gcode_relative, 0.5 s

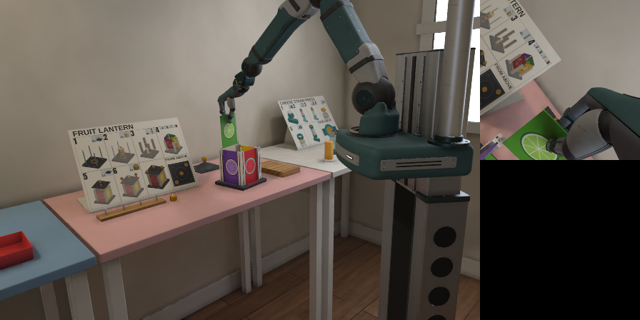R 478 -407 255, 1 -11 -99, 76 -64 8, 0, tips 15 38 125, 21 53 126, 4 52 125. Base. Camera 454 1012 437, -1 -97 -24, -100 2 -4

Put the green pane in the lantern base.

G91 G1 X0.2 Y-0.1 Z-9.5
M100 (thumb) 1.6 -0.1 0.1
